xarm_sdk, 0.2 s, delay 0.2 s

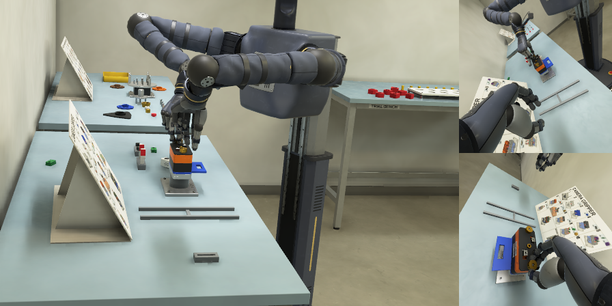R 396 -54 994, -1 0 -100, 82 57 -1, 13, tips 14 33 124, 24 63 125, 5 59 125, -10 42 56, -22 41 51. L 582 290 1087, 0 0 -100, 34 94 0, 26, tips 14 -26 124, 24 -67 125, 6 -67 125, -10 -40 66, -22 -39 60. Base. Camera 1465 1550 1490, -60 -76 -27, -79 60 8
right.set_servo_cartesian([395.5, -54.1, 994.5, -179.6, -0.1, 124.5])
right.set_gripper_position(113)
right.move_thumb(13.5, 33.4, 123.6)
right.move_index(24.0, 63.0, 125.3)
right.move_middle(5.5, 59.3, 125.0)
right.move_ring(-10.0, 42.1, 56.3)
right.move_little(-21.7, 41.4, 51.4)
left.set_servo_cartesian([582.3, 289.7, 1087.3, 180.0, 0.1, 160.0])
left.set_gripper_position(231)
left.move_thumb(14.4, -26.2, 124.0)
left.move_index(23.7, -67.4, 125.2)
left.move_middle(6.1, -67.3, 125.0)
left.move_ring(-10.1, -40.0, 65.8)
left.move_little(-21.6, -38.7, 59.8)
base.move(0.0, 0.0, 0.0)

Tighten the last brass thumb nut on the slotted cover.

right.set_servo_cartesian([393.1, -50.4, 995.2, -180.2, 0.2, 80.9])
right.set_gripper_position(0)
right.move_thumb(19.8, 47.3, 118.7)
right.move_index(22.0, 52.0, 121.3)
right.move_middle(5.5, 52.5, 122.1)
right.move_ring(-10.0, 43.1, 55.2)
right.move_little(-21.3, 41.4, 51.3)
left.set_servo_cartesian([581.6, 290.8, 1087.7, 180.0, 0.2, 159.9])
left.set_gripper_position(233)
left.move_thumb(14.3, -26.0, 123.9)
left.move_index(23.7, -67.3, 125.2)
left.move_middle(6.0, -66.8, 125.2)
left.move_ring(-10.2, -39.9, 65.8)
left.move_little(-21.4, -38.7, 59.8)
base.move(0.1, 0.0, 0.0)
